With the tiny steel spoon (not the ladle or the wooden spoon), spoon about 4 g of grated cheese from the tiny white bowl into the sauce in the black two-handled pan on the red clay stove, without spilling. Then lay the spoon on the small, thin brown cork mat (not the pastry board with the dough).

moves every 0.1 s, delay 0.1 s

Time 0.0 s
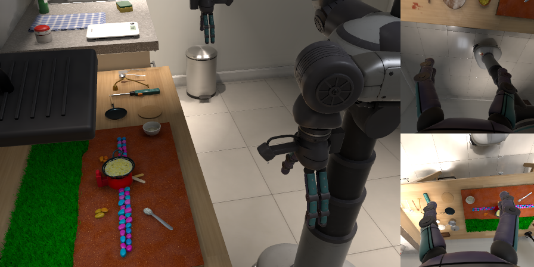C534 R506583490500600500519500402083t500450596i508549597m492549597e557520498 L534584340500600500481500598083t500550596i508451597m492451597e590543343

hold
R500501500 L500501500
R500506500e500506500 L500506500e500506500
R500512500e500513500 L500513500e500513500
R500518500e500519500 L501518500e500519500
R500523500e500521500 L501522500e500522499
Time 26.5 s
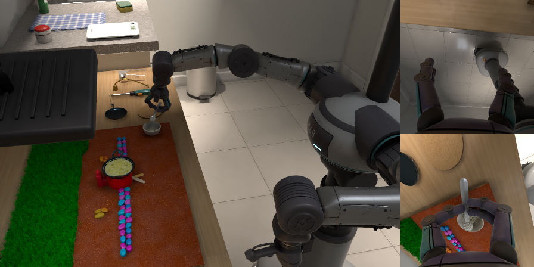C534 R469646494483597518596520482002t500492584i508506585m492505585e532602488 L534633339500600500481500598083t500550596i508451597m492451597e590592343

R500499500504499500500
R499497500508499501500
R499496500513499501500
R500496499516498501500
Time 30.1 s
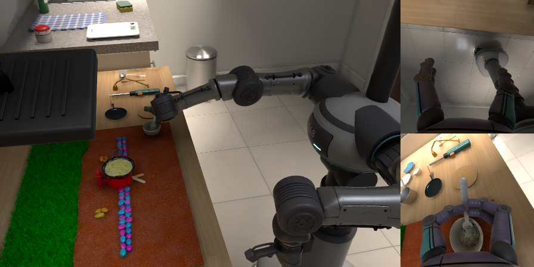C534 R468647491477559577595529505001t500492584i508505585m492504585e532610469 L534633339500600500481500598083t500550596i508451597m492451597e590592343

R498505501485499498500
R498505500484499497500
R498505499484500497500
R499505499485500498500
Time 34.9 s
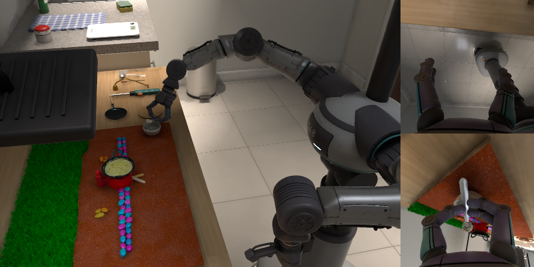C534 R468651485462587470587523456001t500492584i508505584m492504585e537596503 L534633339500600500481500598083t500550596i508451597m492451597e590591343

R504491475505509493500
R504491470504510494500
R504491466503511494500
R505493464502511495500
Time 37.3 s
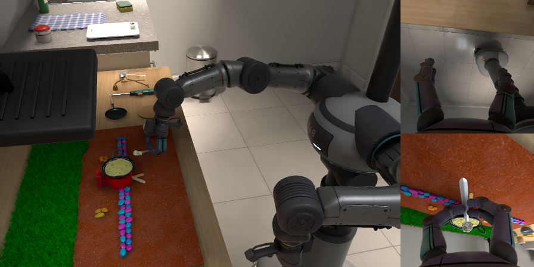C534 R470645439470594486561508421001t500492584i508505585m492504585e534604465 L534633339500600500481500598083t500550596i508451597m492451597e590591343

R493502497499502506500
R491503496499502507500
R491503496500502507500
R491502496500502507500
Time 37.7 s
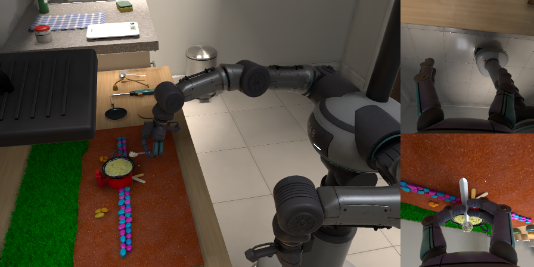C534 R466646438461591487558513420001t500492584i508505584m492504585e534605464 L534633339500600500481500598083t500550596i508451597m492451597e590591343

R492502497499501507500
R492503497500500507500
R492502498501499507500
R493501499502498507500
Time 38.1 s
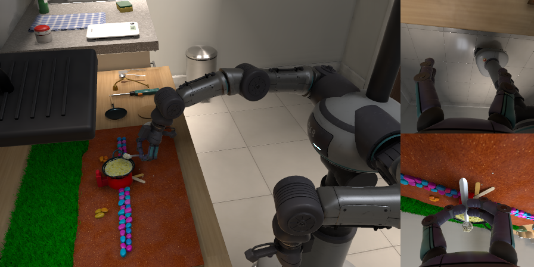C534 R462647436452587487556519419001t500493584i508505584m492504585e534607463 L534633339500600500481500598083t500550596i508451597m492451597e590591343

R495500500504497506500
R496500501505496506500
R496500502506495506500
R497499502507495505500
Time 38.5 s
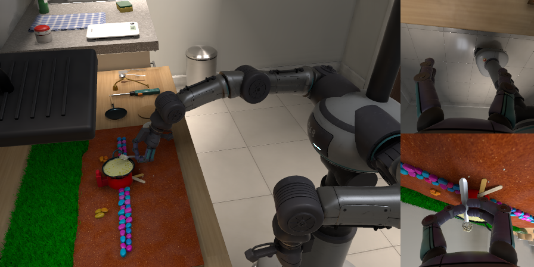C534 R460648436445583490557529423000t500493584i508505584m492504584e535606463 L534633339500600500481500598083t500550596i508451597m492451597e590591343

R497498503508496505500
R497499503508496505500
R497499503508496504500
R497498502508496504500
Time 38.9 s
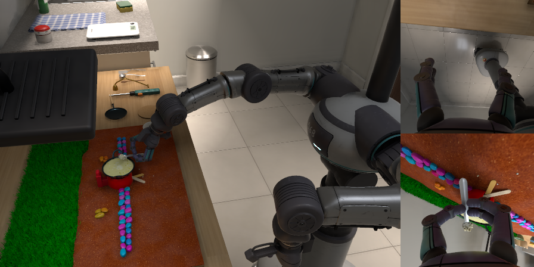C534 R458647438439579495560542432000t500493584i508505584m492504584e535606461 L534633339500600500481500598083t500550596i508451597m492451597e590591343

R497499502508497504500
R497499503509497504500
R498498502509497504500
R498498502508497504500
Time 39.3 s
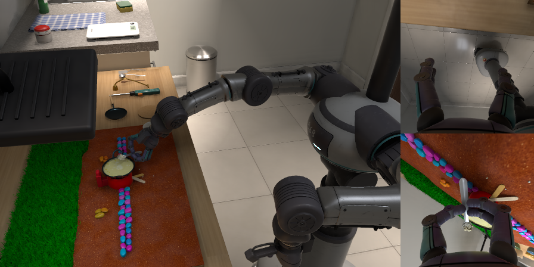C534 R457647439435576502560553441000t500493584i508505584m492504584e535607460 L534633339500600500481500598083t500550596i508451597m492451597e590591343

R498498502507497503500
R498499502506498502500
R499499501504499502500
hold
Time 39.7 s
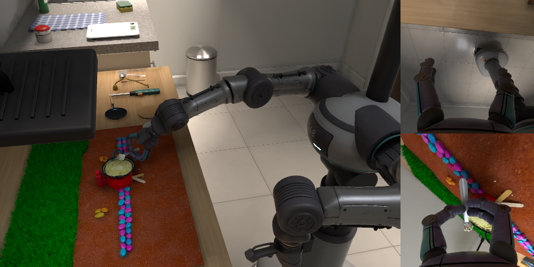C534 R456646439432573507560561449000t500493584i508505584m492504584e536608459 L534633339500600500481500598083t500550596i508451597m492451597e590591343

hold
hold
hold
hold
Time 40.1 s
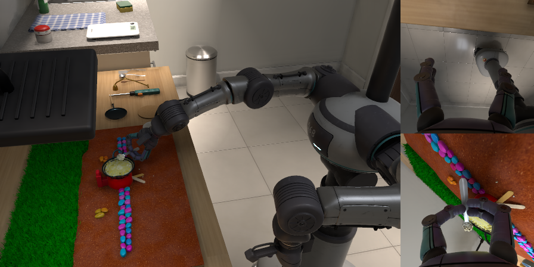C534 R456646440431572508560562449000t500493584i508505584m492504584e536608459 L534633339500600500481500598083t500550596i508451597m492451597e590591343

R500500500501499501500
R500500500502499501500
R500499501504500502500
R500499501505500503500
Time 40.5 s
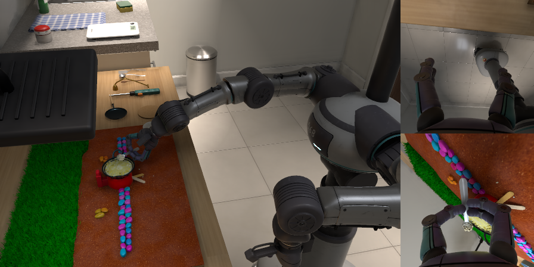C534 R456646440430571509559564451000t500493584i508505584m492504584e536608458 L534633339500600500481500598083t500550596i508451597m492451597e590591343

R499499501505499504500
R499499500505499504500
R500499500506499504500
R500499501506499504500
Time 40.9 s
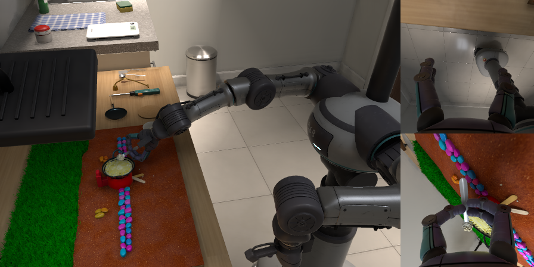C534 R456646440427567513556571457000t500493584i508505584m492504584e537608456 L534633339500600500481500598083t500550596i508451597m492451597e590591343

R500499501506499504500
R500499501506499504500
R499499500506499504500
R499499500506500505500
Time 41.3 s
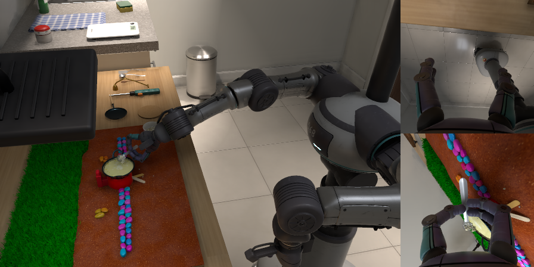C534 R455645440423561518552577465000t500493584i508505584m492504584e538608454 L534633339500600500481500598083t500550596i508451597m492451597e590591343

R500500501506500505500
R500500501506500505500
R500499501505500505500
R500499500505500505500
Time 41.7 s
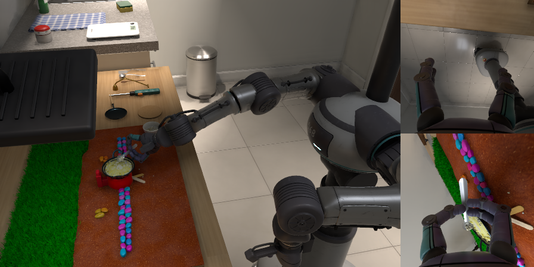C534 R455645440418553523547584472000t500493584i508505584m492504584e540609451 L534633339500600500481500598083t500550596i508451597m492451597e590591343

R500499500505500505500
R500499500505500505500
R500499501505501506500
R501499501506501507500
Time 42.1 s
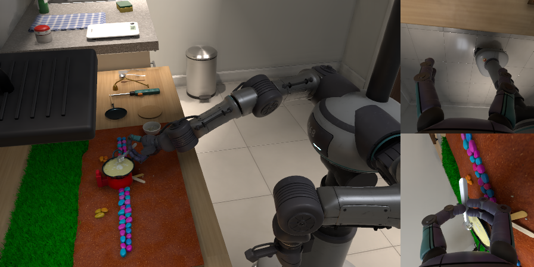C534 R455645440415545527540589479000t500493584i508505584m492504584e540610451 L534633339500600500481500598083t500550596i508451597m492451597e590591343

R501499500506501507500
R500498500505501507500
R500499500505501507500
R500499500505501506500
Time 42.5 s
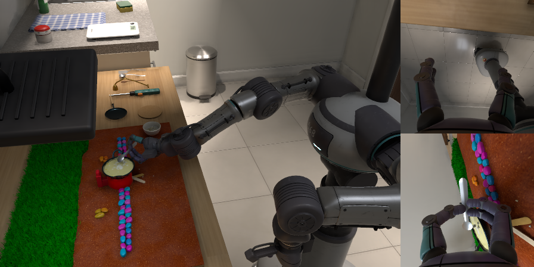C534 R455644441411533532530594486000t500493584i508505584m492504584e540612450 L534633339500600500481500598083t500550596i508451597m492451597e590591343

R500499500503501505500
R501499500502501504500
hold
hold
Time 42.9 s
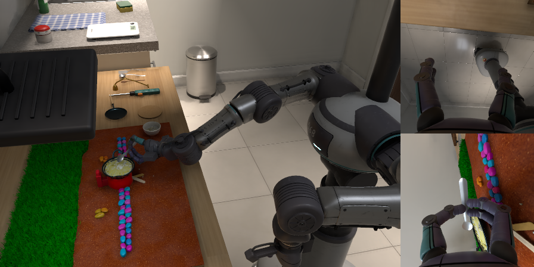C534 R455644441410526534524597490000t500493584i508505584m492504584e540613450 L534633339500600500481500598083t500550596i508451597m492451597e590591343

hold
R501498502499499497500e498491504
R502497504497499494500e498484506
R505495508496498491500e499474508
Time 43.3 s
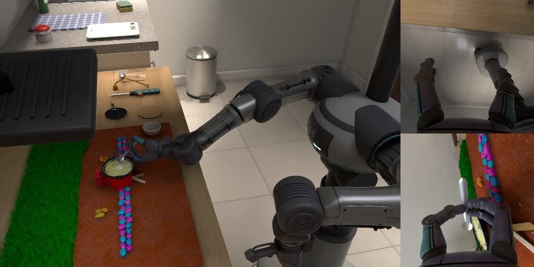C534 R455643441410529533527596489000t500493584i508505584m492504584e540610452 L534633339500600500481500598083t500550596i508451597m492451597e590592343

R507493512496498488500e499468515
R510492518499499484500e498467521
R511491524503500482500e499470524
R512490531507501479500
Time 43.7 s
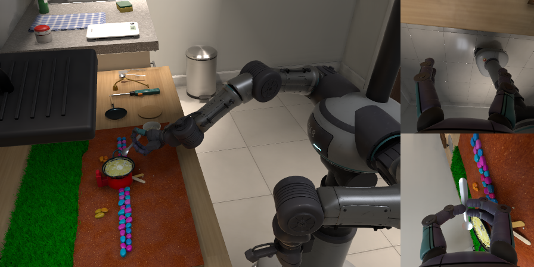C534 R459641447417547531545588487000t500493584i508505584m492504584e539597460 L534633339500600500481500598083t500550596i508451597m492451597e590591343

R513491537511502477500
R512492541514502477500
R509494542516502477500
R507496543517502476500
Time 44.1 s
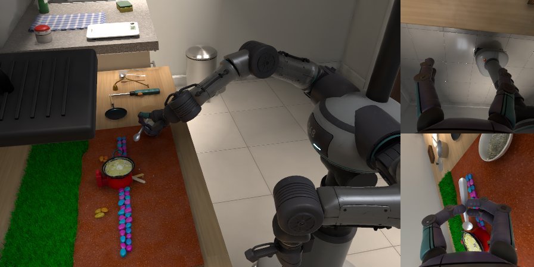C534 R464637464437565542571570498000t500493584i508505584m492504584e538591470 L534633339500600500481500598083t500550596i508451597m492451597e590591343

R504497542518502477500
R503499538517502480500
R502502533515502483500
R501504528512502486500
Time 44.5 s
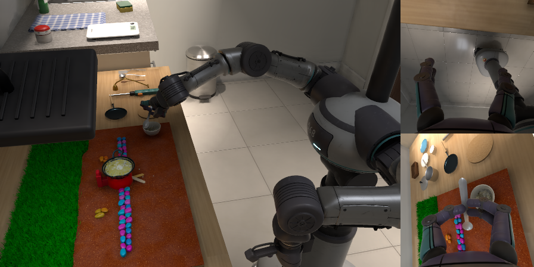C534 R467637481461569561590543510000t500493584i508505584m492504584e534597474 L534633339500600500481500598083t500550596i508451597m492451597e590591343

R500505523510502489500
R500505518509502492500
R500505515508501494500
R500505511506501495500
